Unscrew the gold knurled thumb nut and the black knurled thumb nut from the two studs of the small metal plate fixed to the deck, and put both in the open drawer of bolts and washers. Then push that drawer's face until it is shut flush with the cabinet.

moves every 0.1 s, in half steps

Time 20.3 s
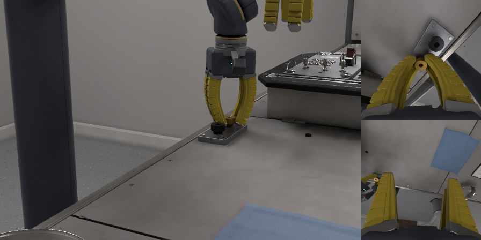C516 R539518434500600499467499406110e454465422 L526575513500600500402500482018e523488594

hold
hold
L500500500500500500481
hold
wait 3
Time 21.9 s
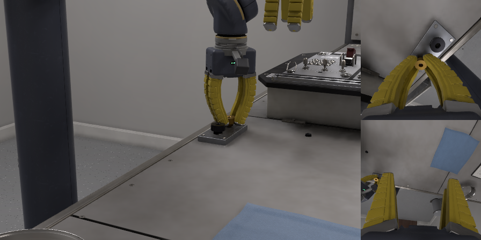C516 R539518434500600500467499406110e454465422 L526575513500600500405500469011e523488594

L500500500500400500500
L500500500500396500500
L500500500500396500500
L500500500500398500500
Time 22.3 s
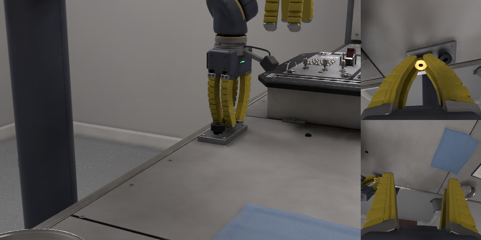C516 R539518434500600500467500406110e454465422 L526575513500600500449500414011e522493596

L500500500500398500500
L500500500500398500500
L500500500500396500500
L500500500500396500500
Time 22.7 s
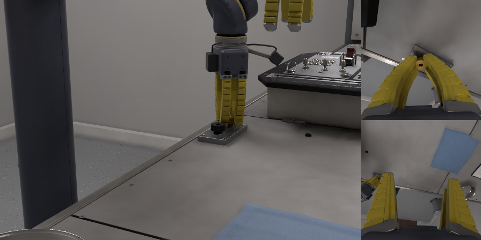C516 R539518434500600500467500406110e454465422 L526575513500600500520500402011e521498597

L500500500500398500500
L500500500500398500500
L500500500500398500500
L500500500498396500500
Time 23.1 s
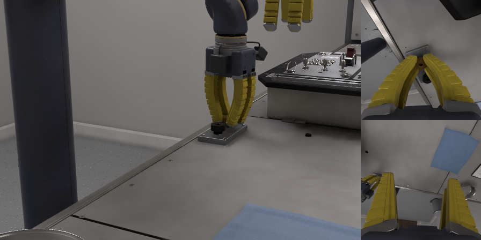C516 R539518434500600500467500406110e454465422 L526575513500600500581500441011e518503598

L500500500498398500500
L500500500500398500500
L500500500500406500500
L500500500500442500500
